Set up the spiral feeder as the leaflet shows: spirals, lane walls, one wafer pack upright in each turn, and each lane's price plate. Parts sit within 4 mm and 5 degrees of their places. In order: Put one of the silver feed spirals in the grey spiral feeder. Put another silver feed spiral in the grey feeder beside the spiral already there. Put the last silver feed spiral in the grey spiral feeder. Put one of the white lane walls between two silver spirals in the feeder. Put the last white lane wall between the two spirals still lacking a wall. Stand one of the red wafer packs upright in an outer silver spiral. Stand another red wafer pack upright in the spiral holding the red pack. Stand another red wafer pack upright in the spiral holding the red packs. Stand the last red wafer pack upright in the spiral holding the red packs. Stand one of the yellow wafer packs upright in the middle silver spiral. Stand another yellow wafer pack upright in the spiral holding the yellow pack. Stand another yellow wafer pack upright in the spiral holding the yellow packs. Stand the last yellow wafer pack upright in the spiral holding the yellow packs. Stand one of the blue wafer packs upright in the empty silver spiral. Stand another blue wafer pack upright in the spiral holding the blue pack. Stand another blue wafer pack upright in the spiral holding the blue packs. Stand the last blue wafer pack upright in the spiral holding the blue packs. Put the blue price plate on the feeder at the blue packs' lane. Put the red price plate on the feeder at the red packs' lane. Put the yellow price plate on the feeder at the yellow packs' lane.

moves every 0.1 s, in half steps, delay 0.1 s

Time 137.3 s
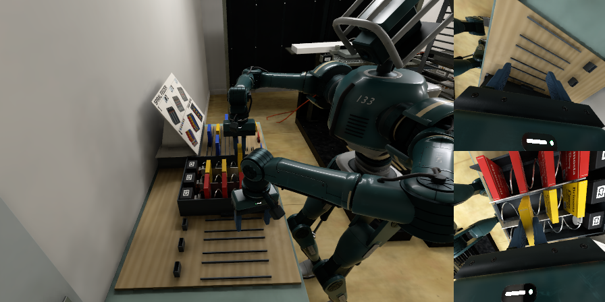C534 R506622432499599489400499500016e524576509 L511632358496600506404498474072e575568311

hold
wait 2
R500504500498498501500
R500508500
R500514500
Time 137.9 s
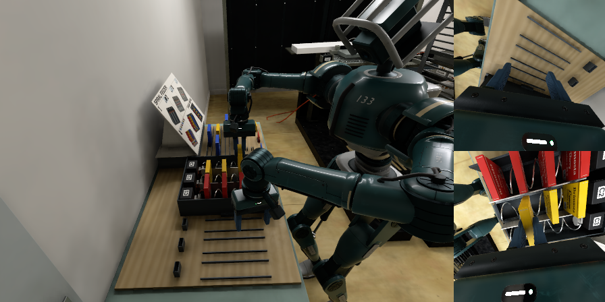C534 R506622432499599489400499499016e524576510 L511632358496600506404498474072e575568311

R500518500499500498500
R500518500
R500514500
R499508503
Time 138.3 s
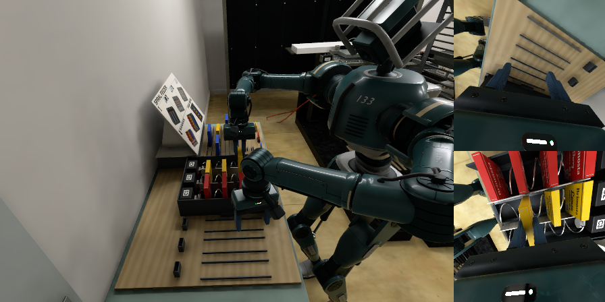C534 R506626431500599488400499499016e524578510 L511632358496600506404498474072e575568311

R500504504
R501506502503500501500
R501510497507500500500
R500520493512500500500
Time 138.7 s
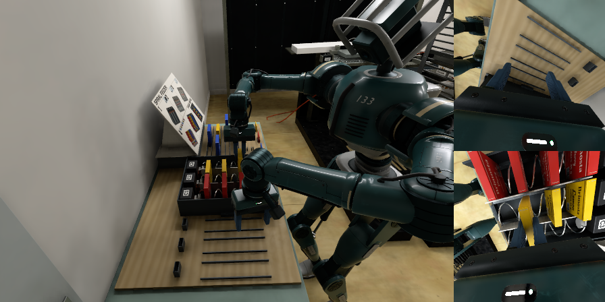C534 R506628432499599490400499499016e524578509 L511632358496600506404498474072e575568311

R500528493513500501500
R500538493510500501500
R500540493507500500500
R500534496
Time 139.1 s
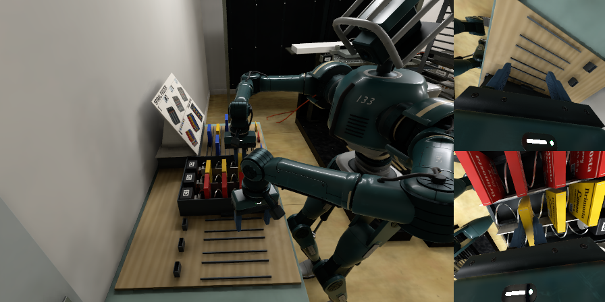C534 R506634430499600498400499500016e522581504 L511632358496600506404498474072e575568311

R501522497
R500510500
hold
hold
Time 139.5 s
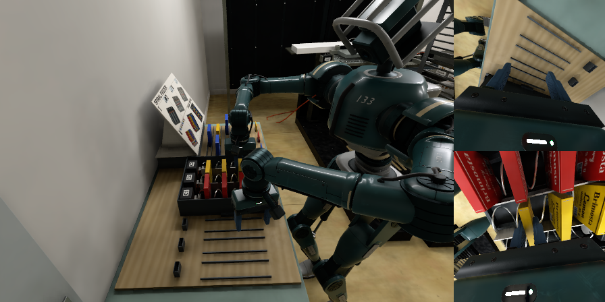C534 R506638430499600499400499499016e522582503 L511632358496600506404498474072e575568311

R500500500
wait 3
R500500500500500500514
R500500500500500500512
hold
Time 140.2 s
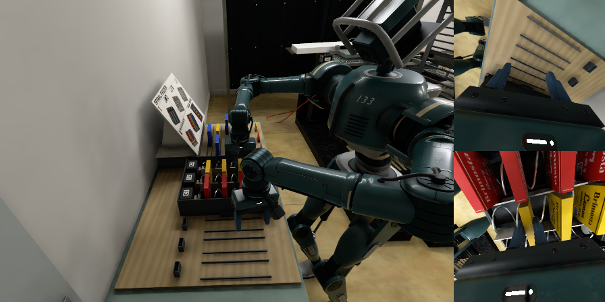C534 R506638430499600499400499499026e522582503 L511632358496600506404498474072e575568311

hold
hold
R500486500
R499466503
R497444514
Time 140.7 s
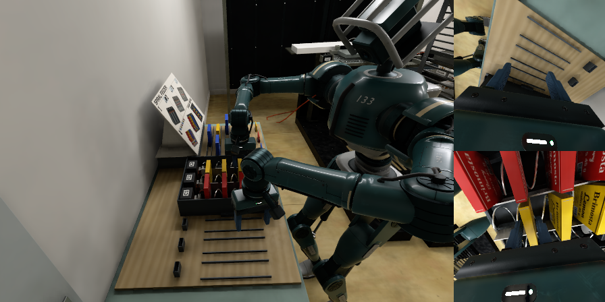C534 R506635430499600499400499499028e522580504 L511632358496600506404498474072e575568311

R492434529
R485452559
R479480587
R476498600
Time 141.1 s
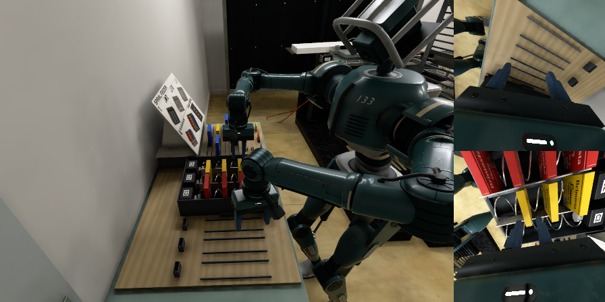C534 R503625439499600499400499499028e526576514 L511633358496600506404498474072e575568311

R475502603501500497500
R474502604
R472500603502500499505
R474500604
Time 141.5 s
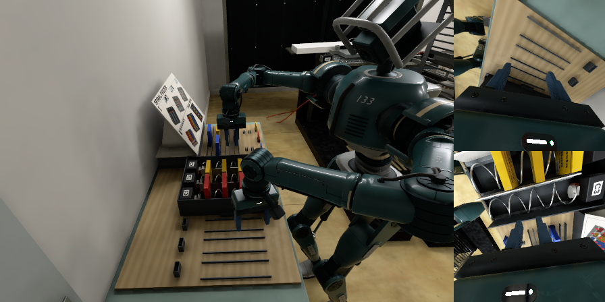C534 R498625461500600499400500499028e534577529 L511632358496600506404498474072e575568311

R474502604
R475502603501502502497
R474500601e540494541
R474500601502500499500e536494534
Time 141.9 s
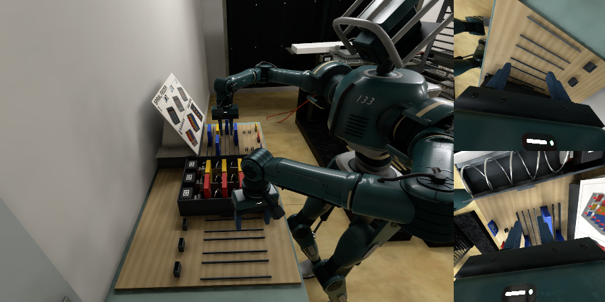C534 R492625484499600499400499500030e544577540 L511632358496600506404498474072e575568311

R475500603e531496527
R475500603
R474500604
R474506601
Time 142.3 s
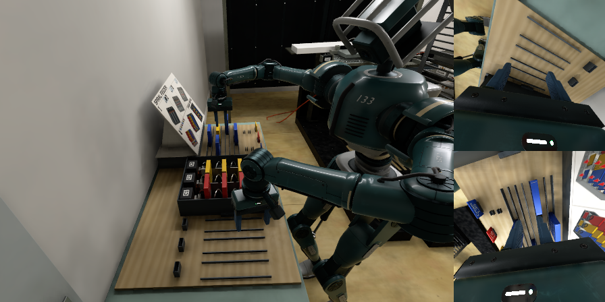C534 R486625506500600499400500500030e550576545 L511632358496600506404498474072e575568311

R475512596502502499504
R483524567
R493534533
R498528511
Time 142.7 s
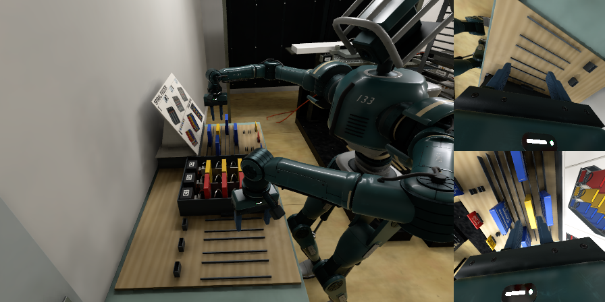C534 R482629523501600499400501500030e552578547 L511632358496600506404498474072e575568311

R499512503501500502504
R500502500501500502503
R500500500500500500497
hold
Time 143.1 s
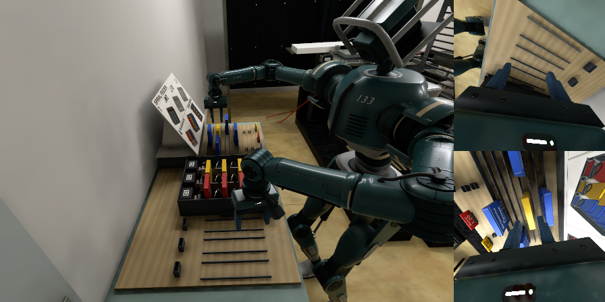C534 R482632524500600500400500500031e552578547 L511632358496600506404498474072e575568311

hold
R502516499
R503534498501498502500
R502546499
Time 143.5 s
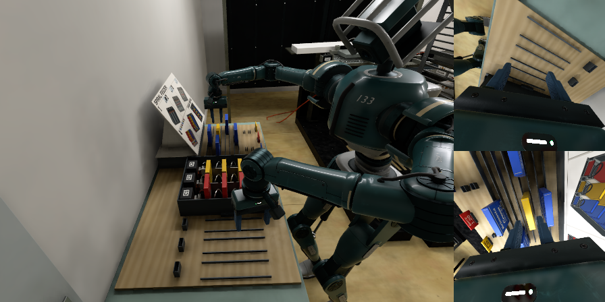C534 R482635524500600500400500500031e553579547 L511632358496600506404498474072e575568311

R500548500
R502546499
R502538499
R500522500
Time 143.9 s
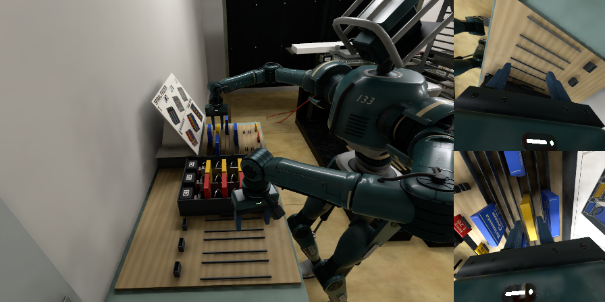C534 R482644523500600500400500500031e552581546 L511632358496600506404498474072e575568311

hold
R500500500
hold
R500500500498500501482
hold
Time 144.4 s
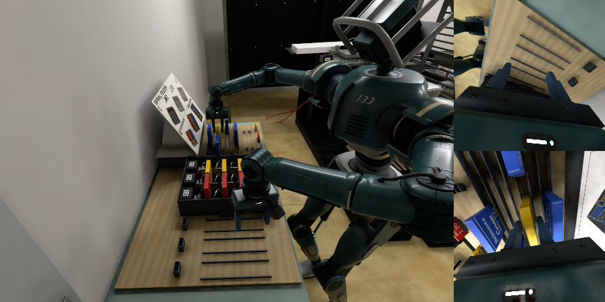C534 R482646523500600500400500500031e552582547 L511632358496600506404498474072e575568311

R500500500500500500500
hold
R500496500
R500480500
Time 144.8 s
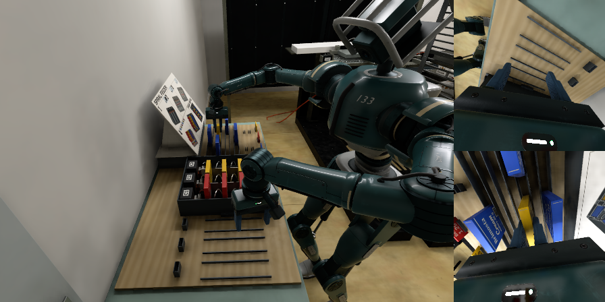C534 R482646523500600500400500500016e552582547 L511633358496600506404498474072e575568311

R502456499500500500496
R503432493
R505414485
R508404476e497472499 Le500502500
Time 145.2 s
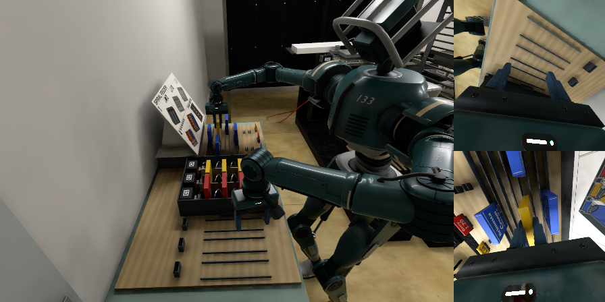C534 R482635523499600500400499500016e553579547 L511632358496600506404498474072e575568311

R514402465
R520408452
R525420439
R531450421497500499500
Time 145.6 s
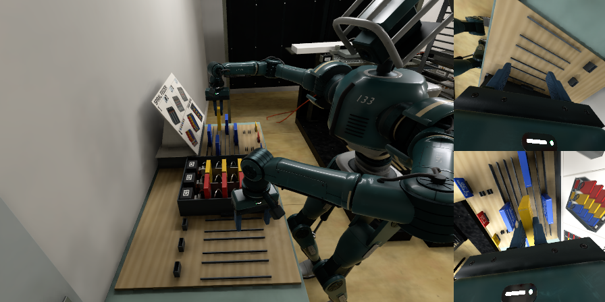C534 R486615514499600500400499499016e552573546 L511632358496600506404498474072e575568311

R537480408
R541504401494500499500
R541514401
R541516401494500499500e480496484
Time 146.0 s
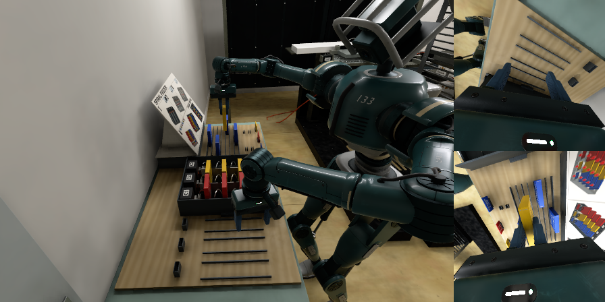C534 R494611495499600498400499500016e548574544 L511633358496600506404498474072e575568311

R543516400493500500500
R543516400
R541518401496500500500
R541516401494500499500
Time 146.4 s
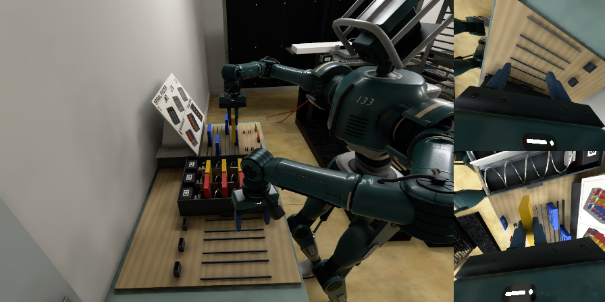C534 R504615473499600495400499500016e542573537 L511632358496600506404498474072e575569311

R543516400493500500500
R543516400
R541516401496500500500
R539514404496500500500
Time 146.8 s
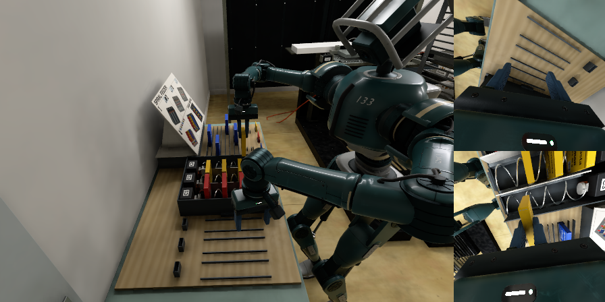C534 R513618451499600492400499500016e532574526 L511632358496600506404498474072e575569311

R537512413e462496436
R531508429497500499500
R522506446
R513510468
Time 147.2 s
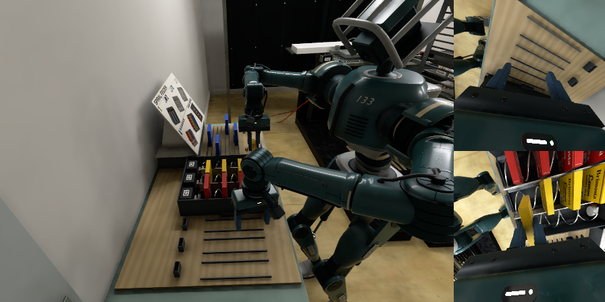C534 R520621434499599490400499500016e526574513 L511632358496600506404498474072e575569311

R504512488
hold
hold
hold
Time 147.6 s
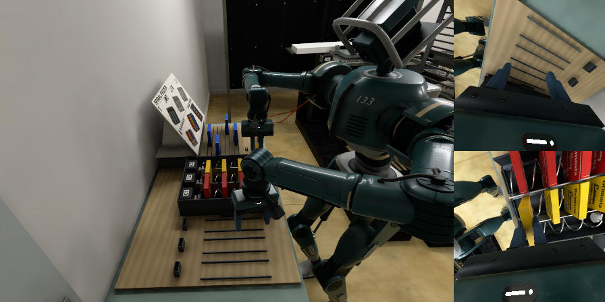C534 R521622431499599489400499500016e525575512 L511632358496600506404498474072e575569311

hold
hold
R498512501
R498524501500498500500
R501524502
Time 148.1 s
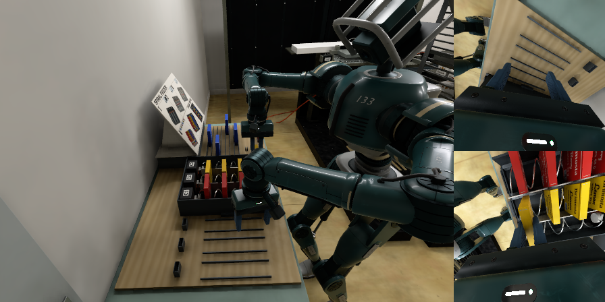C534 R521625432499599490400499499016e525576512 L511632358496600506404498474072e575569311

R501516502
R499508503
R500504504
R501504502503500501500
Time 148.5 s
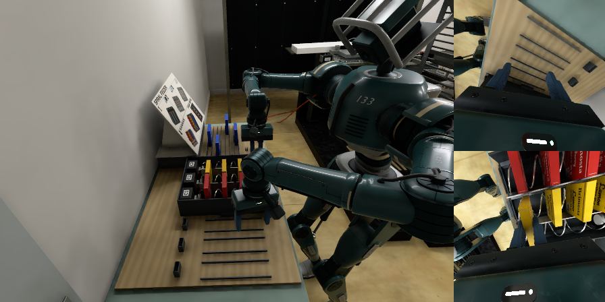C534 R521627432499599489400499499016e525577513 L511632358496600506404498474072e575569311

R501508497507500500500
R498520494512500500500
R499530491512500500500
R500538493510500501500
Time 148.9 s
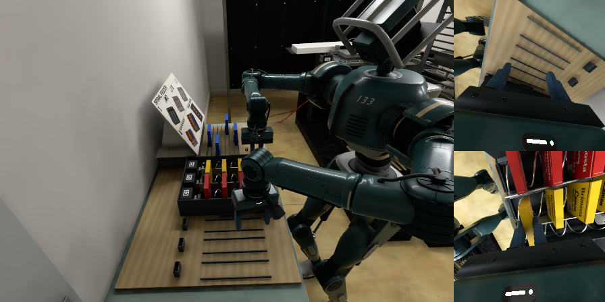C534 R521631431499600496400499499016e524578508 L511633358496600506404498474072e575569311

R501540494507500500500
R500532496
R499522498
R500512500
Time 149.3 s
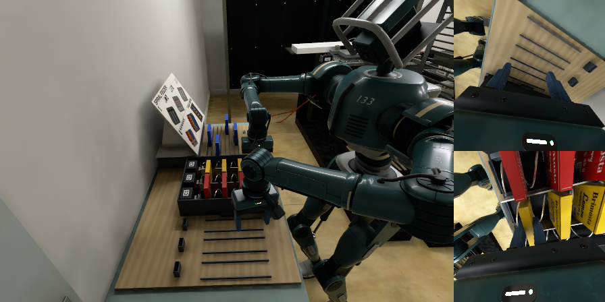C534 R521638430499600500400499499016e523581505 L511632358496600506404498474072e575569311

hold
hold
R500500500
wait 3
R500500500500500500515
R500500500500500500512
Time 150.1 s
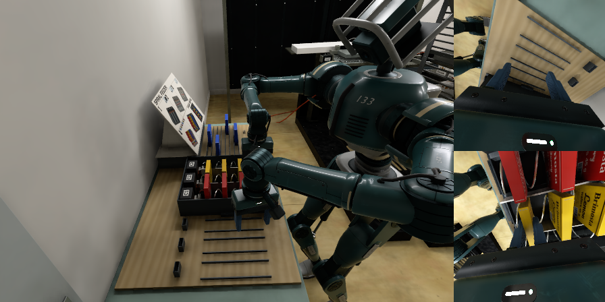C534 R521639430499600500400499499017e523581505 L511632358496600506404498474072e575569311

hold
hold
R500492500
R500476500
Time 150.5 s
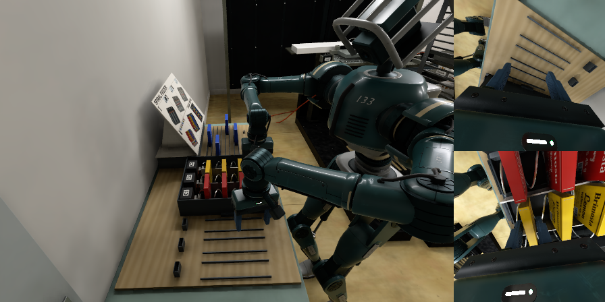C534 R521638430499600500400499499028e523581505 L511632358496600506404498474072e575569311

R497454507
R490436518
R476438537
R461466562
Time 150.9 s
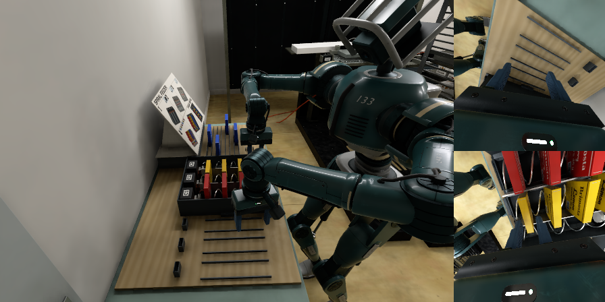C534 R519626434499600500400499499028e524576509 L511632358496600506404498474072e575569311

R449490584502502499504
R443500593
R443500593
R444500592
